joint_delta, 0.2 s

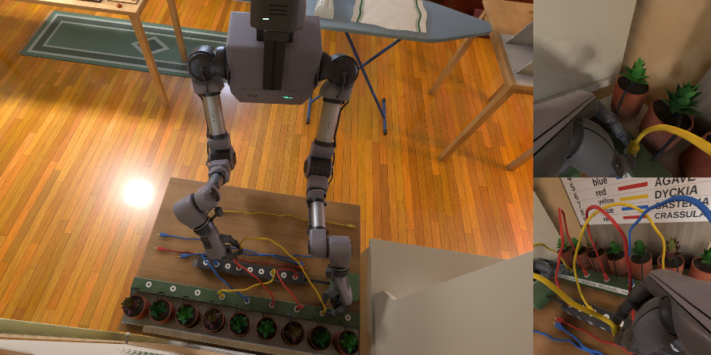R joints 27 -8 104 26 -98 29, 563 -86 146, -18 67 -72, 98 4 -21, 0, tips 9 39 124, 21 55 126, 5 45 63, -12 43 56, -28 40 50. L joints 34 -6 67 -12 -54 77, 732 206 63, 48 -52 -70, -58 -79 19, 3, tips 16 -33 124, 21 -59 126, 5 -44 63, -12 -43 56, -28 -41 51. Torso joints 457. Base. Camera 852 -20 1158, -48 2 -87, -3 100 3

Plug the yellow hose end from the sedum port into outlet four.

R495503507490508515501t510524491i498477489m500500500r500500500l500500500 L468510590519444480502t500503500i500500499m500500500r500500500l500500500 B500500500
